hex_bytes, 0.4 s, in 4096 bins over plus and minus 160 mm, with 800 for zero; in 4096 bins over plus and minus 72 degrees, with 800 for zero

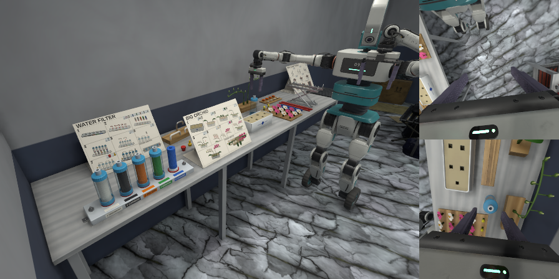R 353 494 1727, 0 100 0, -66 0 75, 72. L 875 330 1186, 0 100 0, 66 0 -75, 128. Base. Camera 1516, -1 48 88, 100 2 0

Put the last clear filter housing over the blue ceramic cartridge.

810848AD17FF8017F868A800800800800800800000800800800
